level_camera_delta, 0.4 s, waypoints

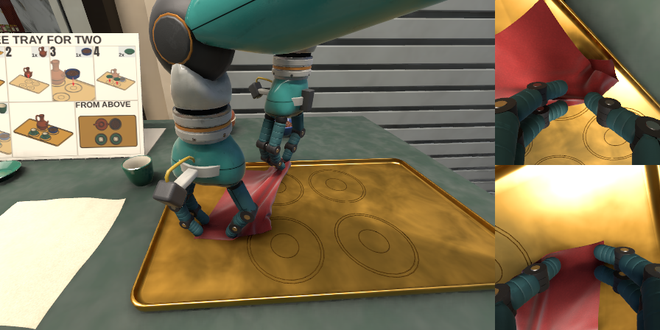R -48 236 210, -1 100 0, -96 -1 28, 32, tips 0 -25 145, 12 24 147, -12 24 147. L 68 200 348, 0 100 0, 72 0 70, 16, tips 0 15 145, 12 -18 146, -12 -17 147. Base. Head 14 32. Camera 257, 0 53 85, 100 0 0

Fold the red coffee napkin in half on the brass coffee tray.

R501504500500500500504t500498501i500503501m500500500 L511495511500499500501t500502501i500502501m500501500 B500500500
